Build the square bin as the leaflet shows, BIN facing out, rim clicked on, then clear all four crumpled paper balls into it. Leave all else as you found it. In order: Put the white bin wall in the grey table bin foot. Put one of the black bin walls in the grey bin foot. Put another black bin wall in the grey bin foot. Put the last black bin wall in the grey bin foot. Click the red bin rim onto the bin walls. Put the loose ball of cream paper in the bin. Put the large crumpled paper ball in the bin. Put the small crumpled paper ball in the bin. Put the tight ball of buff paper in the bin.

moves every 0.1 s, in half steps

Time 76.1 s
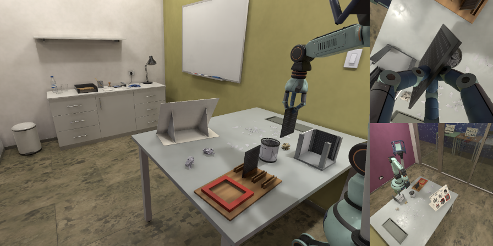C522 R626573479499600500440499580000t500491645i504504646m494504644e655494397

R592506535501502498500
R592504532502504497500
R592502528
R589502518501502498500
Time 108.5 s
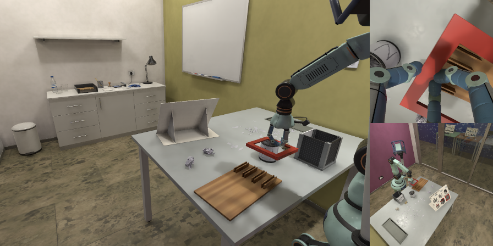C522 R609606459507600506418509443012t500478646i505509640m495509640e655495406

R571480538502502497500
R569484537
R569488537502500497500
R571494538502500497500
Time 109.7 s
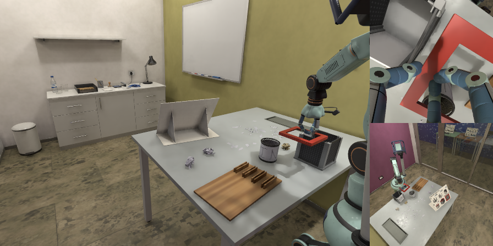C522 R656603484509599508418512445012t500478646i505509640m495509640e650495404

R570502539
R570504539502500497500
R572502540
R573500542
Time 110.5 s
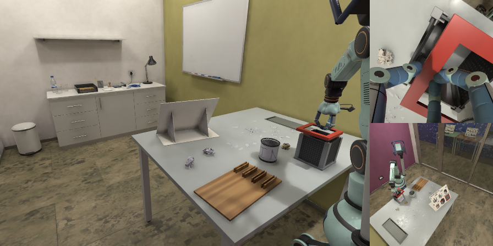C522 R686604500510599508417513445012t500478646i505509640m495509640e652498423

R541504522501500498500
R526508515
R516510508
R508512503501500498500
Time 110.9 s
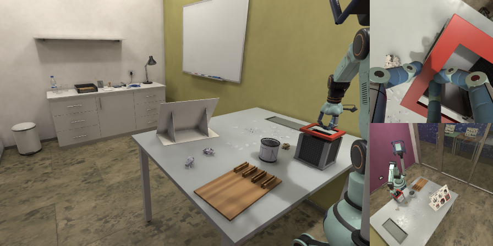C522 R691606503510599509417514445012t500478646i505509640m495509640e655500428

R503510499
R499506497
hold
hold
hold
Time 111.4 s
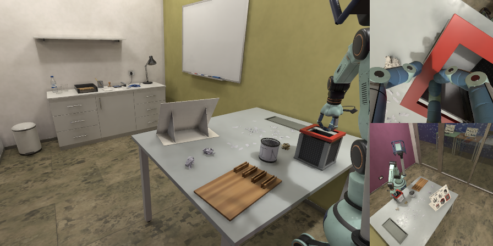C522 R691607502511599509417514446012t500478646i505509640m495509640e655500429

R497504501502502501500
R494508501
R494508501
R497508501
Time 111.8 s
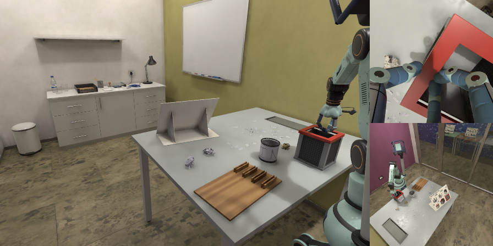C522 R690609503511599510417514446012t500478646i505509640m495509640e655500429

R500506500
R500504500
R500504500
R500504500
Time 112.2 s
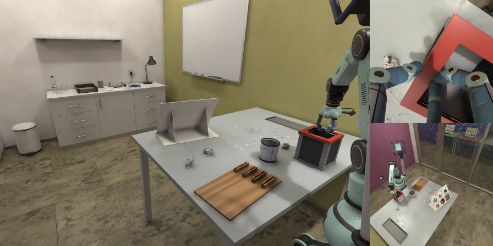C522 R690610503511599510417514446012t500478646i505509640m495509640e655500429

R501506498
hold
R500508500
R500510500
R500512500
R500514500
hold
R500516500499500502500m522481479
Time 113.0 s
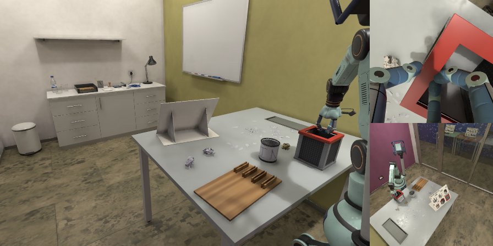C522 R690610503511599510417515446012t500478646i505508639m495509640e655500430

hold
hold
R500510500
R501504498
R503500499
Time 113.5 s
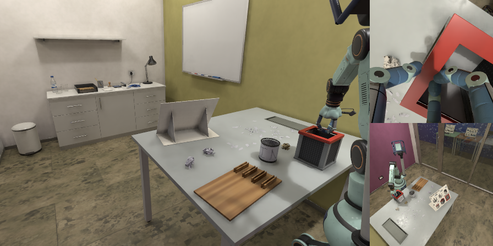C522 R690610503511599510417515446012t500478646i505508639m495509640e655500429

R503496499
hold
R500496500
hold
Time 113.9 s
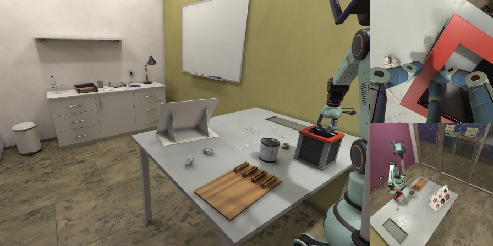C522 R690609503510599510417514446012t500478646i505508640m495509640e655500429

hold
hold
R502500501
hold
R500502500
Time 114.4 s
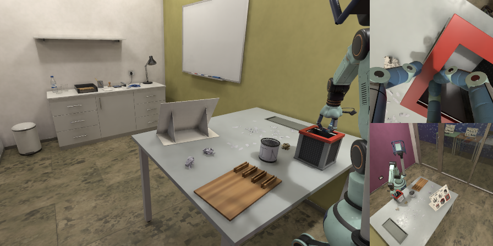C522 R691609503510599510417514446012t500478646i505508640m495509640e655500429

R500502500
R500502500
R500502500
R501504498
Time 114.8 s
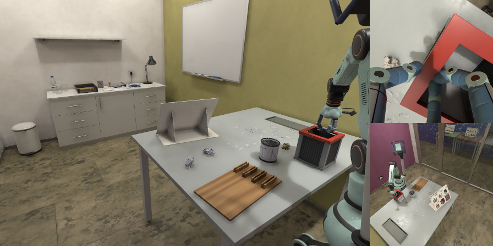C522 R691610503510599510417514446012t500478646i505508640m495509640e655500430

hold
R500502500
R500502500
R500504500
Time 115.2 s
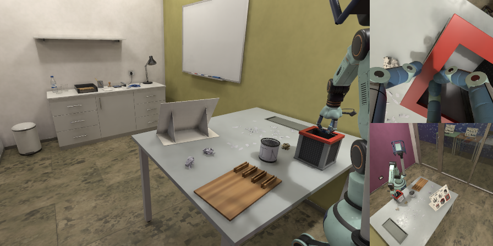C522 R691610503510599510417514446012t500478646i505508640m495509640e655500430

hold
R498502499
hold
hold
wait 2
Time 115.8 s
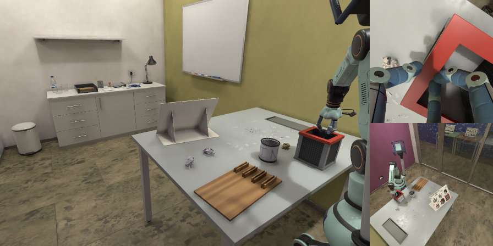C522 R691611503510599510417514446012t500478646i505508640m495509640e655500430

R500504500
hold
R500504500
R500504500
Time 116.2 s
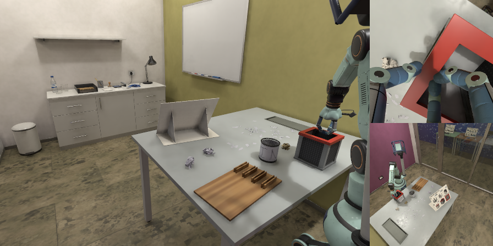C522 R691612503510599510417514446012t500478646i505508640m495509640e656501430

R500506500
R500506500
R500506500
R500510500
R500512500
R500512500
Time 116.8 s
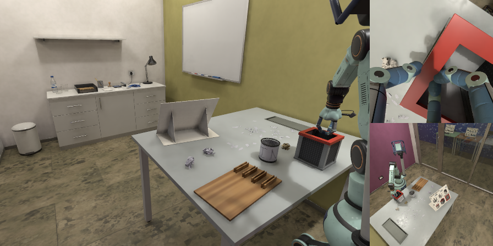C522 R691612503511599510417515446012t500478646i505508639m495509640e656501431

R500514500
R500516500
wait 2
R500518500
hold
R500520500
R500522500
R500522500
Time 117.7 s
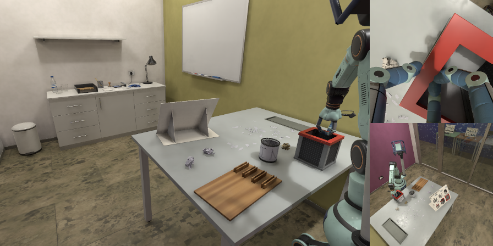C522 R691613503511599511417515446011t500478646i505508639m495508639e656501431

R502524501
Ri479483482m522482480
R502522501
R498508496t500528483
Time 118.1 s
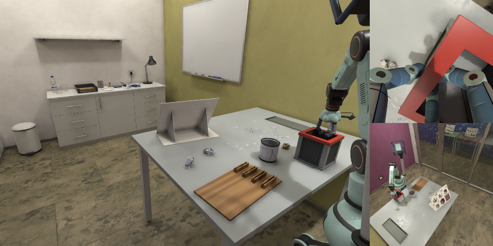C522 R691615503511599510417514446004t500483644i505504639m496504639e656502433

hold
hold
hold
hold
R497500498
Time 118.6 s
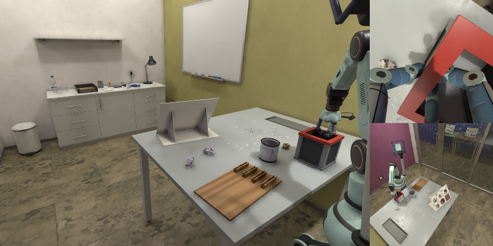C522 R691615503510599510417514446004t500482645i505503639m495504639e657502433

R498498499
R498496499
R498494499
R498494499
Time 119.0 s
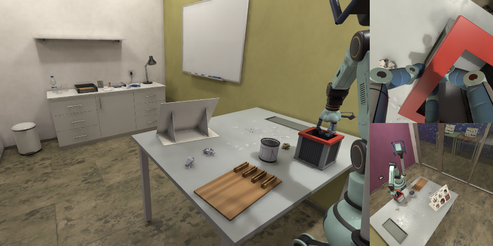C522 R691615503510599510417513446004t500483644i505504639m495505640e657502433

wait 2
Rt500510494
Rt500484499
Rt500487497
Rt500488496
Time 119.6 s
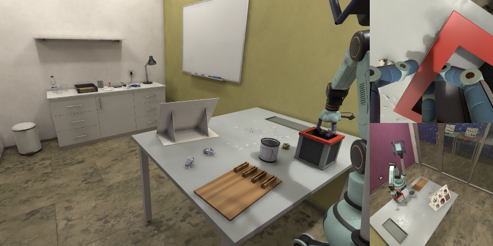C522 R691615503510599510417514446012t500470643i505497637m495497638e656502433

Rt500485497
Rt500491501
Rt500497504
Rt500502505
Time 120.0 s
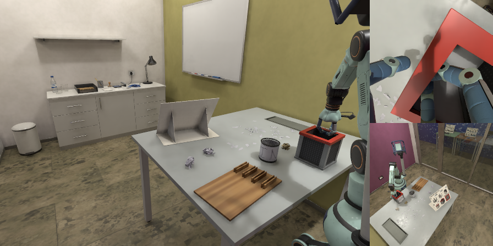C522 R691614503510599510417514446019t500461644i505495637m495495638e656501432

Rt500504503
Rt500505500
hold
Rt500501500
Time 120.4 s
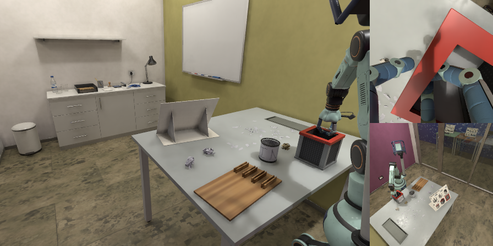C522 R691614503510599510417514446016t500466645i505495637m495495638e656501432

Rt500497501
R502498501
hold
R500496500
R500496500
R501496498
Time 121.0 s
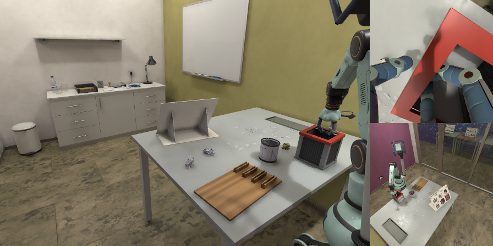C522 R691614503510599510417514446018t500463646i505495637m495495637e656501432

R499496497
hold
hold
hold
Ri514514507m488513506
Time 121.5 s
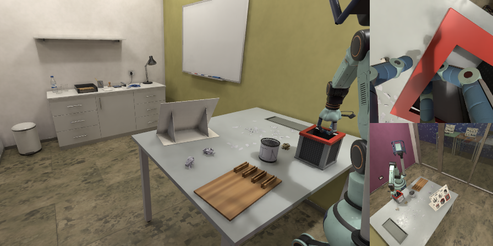C522 R690613502510599510417514446019t500463646i505494636m495494637e656501431

Ri528524510m470521509
Rm471520509
Ri519515505m480516505
hold
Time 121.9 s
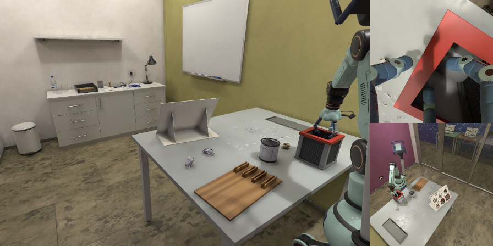C522 R691613502510599510417514446055t500463646i530516646m469514646e656501431

hold
Rm500501500
hold
hold
R500490500
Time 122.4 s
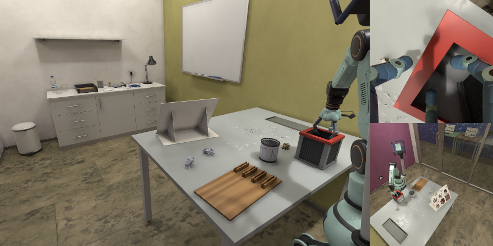C522 R690613502510599510417514446059t500462646i533519647m468519647e656501431

R500480500
R500470500
R500466500
R497466498
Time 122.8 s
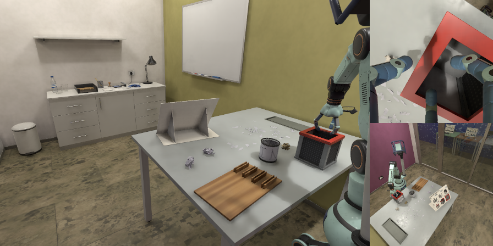C522 R690606502510599510417514446059t500462646i533519647m468519647e655500428

R494470498
R496484499
hold
R500500500
hold
R498500499t500494500i505503500m494503500
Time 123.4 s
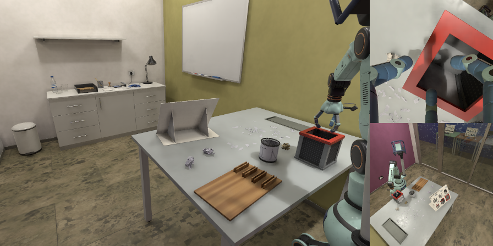C522 R690603502510599510417514446059t500462646i533519647m468519647e654499426

R497500498t500482500i516509500m484509500
R493502496499500502500t500471500i525514500m475515500
R488502492498500503500t500468501i529517500m471517500
R483500489495500504500t500477500
